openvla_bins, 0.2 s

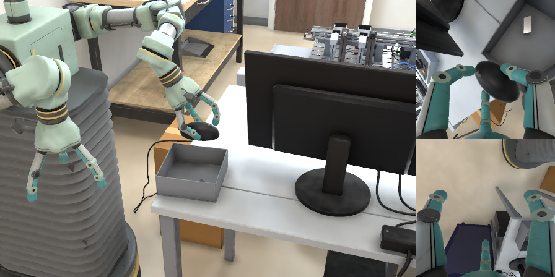R -307 84 1072, 1 84 54, 68 -40 62, 142, tips 0 -82 147, 71 41 147, -71 41 147. L -10 -35 1334, 52 76 40, -54 65 -54, 58, tips 0 40 147, 26 -15 145, -35 -20 147. Camera 1622, -1 -85 -53

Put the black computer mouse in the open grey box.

128 128 128 128 128 128 255 128 128 128 128 128 128 128 128 128 122 139 111 127 123 124 77 128 128 128 128 128 128 128 128 128
